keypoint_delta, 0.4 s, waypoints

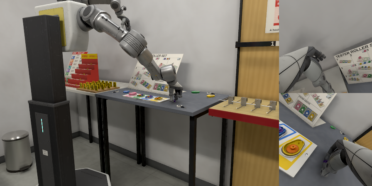R 212 338 1403, -6 100 5, 65 0 76, 2, tips 18 38 123, 19 65 124, 7 47 77, -11 43 69. L -112 -151 1961, 0 100 0, -51 0 -86, 104, tips 9 10 133, 25 -112 135, 7 -113 135, -11 -113 131. Base. Camera 1196, -1 19 98, 100 3 0

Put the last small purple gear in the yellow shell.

R500477500502501503497501496t501509497i501491496m500500495r500500495 L499500500500499500500499500 B500500500
